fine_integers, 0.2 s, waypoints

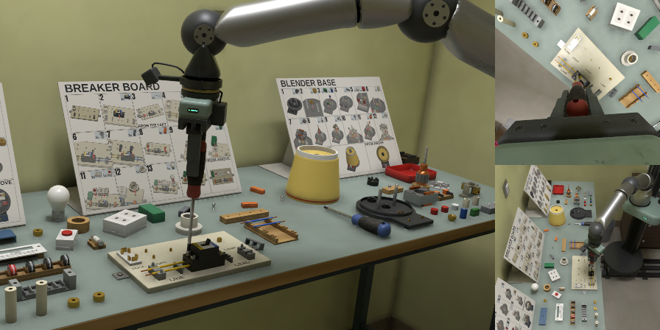R 742 82 199, 1 0 -100, -3 -100 0, 32. Camera 601 1122 500, 5 -96 -27, -99 -7 9
74161,8164,19942,-31411,536,-107,3218

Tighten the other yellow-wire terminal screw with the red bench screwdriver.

74226,8232,19740,-31412,1628,-45,46
